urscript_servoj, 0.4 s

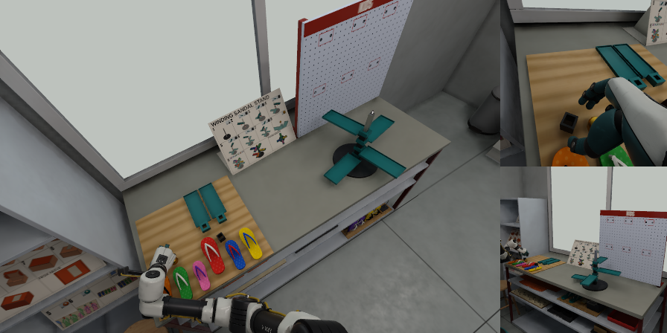R joints 32 14 73 -27 -82 104, 575 -463 75, 44 -8 -89, -18 -98 0, 54, tips 15 12 124, 24 81 126, 6 82 126, -10 41 66, -22 39 60. Torso joints 330. Base. Camera 87 -188 1025, 10 -60 -79, -99 -1 -12
servoj([0.5500, 0.2523, 1.2654, -0.4700, -1.4271, 1.8118])
rq_move(111)
set_thumb([0.015, 0.012, 0.124])
set_index([0.024, 0.081, 0.126])
set_middle([0.006, 0.082, 0.126])
set_ring([-0.010, 0.041, 0.066])
set_little([-0.022, 0.039, 0.060])
set_torso([0.330])
set_base([0.000, 0.000, 0.0000])

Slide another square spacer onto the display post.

servoj([0.5670, 0.2497, 1.1714, -0.4857, -1.3565, 1.8504])
rq_move(136)
set_thumb([0.015, 0.016, 0.124])
set_index([0.024, 0.078, 0.126])
set_middle([0.006, 0.079, 0.126])
set_ring([-0.010, 0.041, 0.065])
set_little([-0.021, 0.039, 0.059])
set_base([0.000, 0.000, 0.0005])
